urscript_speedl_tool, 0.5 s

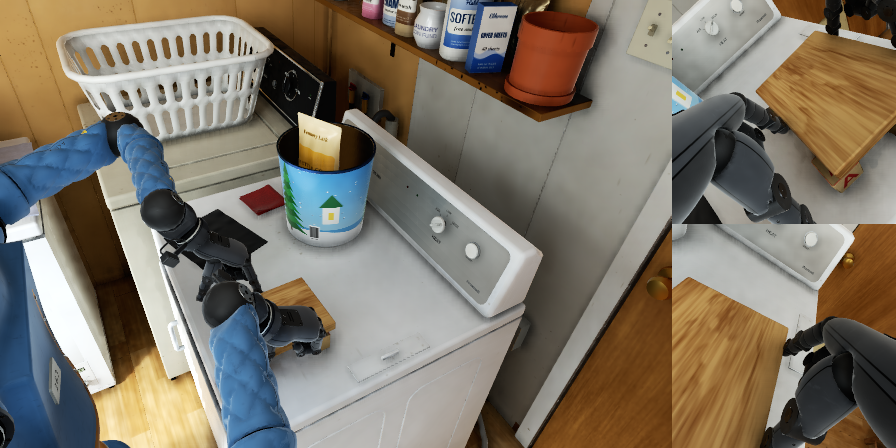R -49 701 506, -3 100 9, 93 -1 38, 65, tips 12 -8 123, 29 102 125, 6 44 75, -13 40 67. L -184 702 635, -3 100 -9, -96 -6 -29, 68, tips 17 13 122, 28 -99 126, 6 -44 75, -13 -40 67. Camera 782, 2 64 77, 100 -3 0

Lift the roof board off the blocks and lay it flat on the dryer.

speedl(in_tool([0.001, -0.001, -0.014, 0.00, 0.00, 0.00]), a=5) # right
rq_move(76) # right
set_thumb([0.010, -0.001, -0.001]) # right
set_index([0.000, 0.000, 0.000]) # right
set_middle([0.000, 0.000, 0.000]) # right
set_ring([0.000, 0.000, 0.000]) # right
speedl(in_tool([0.001, 0.001, -0.014, 0.00, 0.00, 0.00]), a=5) # left
rq_move(59) # left
set_thumb([0.000, 0.000, 0.000]) # left
set_index([0.002, -0.009, -0.006]) # left
set_middle([0.000, 0.000, 0.000]) # left
set_ring([0.000, 0.000, 0.000]) # left
